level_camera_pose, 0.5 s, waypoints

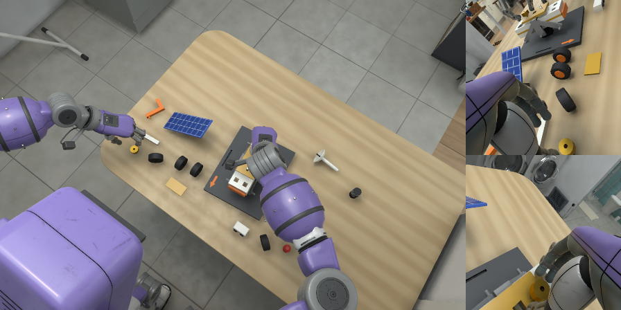R 72 941 354, 0 100 -1, 10 1 99, 35, tips 15 23 125, 24 72 125, 6 72 125, -10 41 64. L -304 981 399, -1 100 1, -100 0 -9, 38, tips 15 -20 124, 24 -73 126, 6 -73 125, -10 -41 66. Base. Camera 1058, 0 94 34, 100 0 0
R518735339500600499510501599035t500500500i500500500m500500500r500500500 L424745350499600501400500491038t500500500i500500500m500500500r500500500 B500500500

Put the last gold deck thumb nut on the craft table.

R518735339500600500593500538035m500501500r500500503 Lt500499500i500501500
